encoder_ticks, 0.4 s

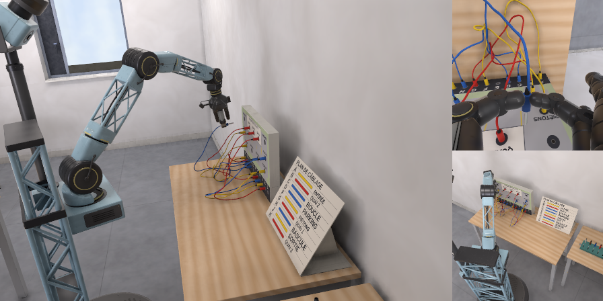R joints -7 36 16 77 -13 57 -38, 845 225 284, 19 3 -98, 45 89 11, 5, tips 0 -16 159, 30 96 176, 0 13 161, -30 97 176. Torso joints 470. Base. Camera -82 -1439 888, 45 81 -37, 86 -51 -7
1971,2458,2226,2929,1897,2702,1618,5,0,-16,159,30,96,176,0,13,161,-30,97,176,470,0,0,2048

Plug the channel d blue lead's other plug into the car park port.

1957,2555,2239,2754,1878,2774,1535,0,0,-3,150,30,96,176,0,-10,147,-30,97,176,471,0,0,2048
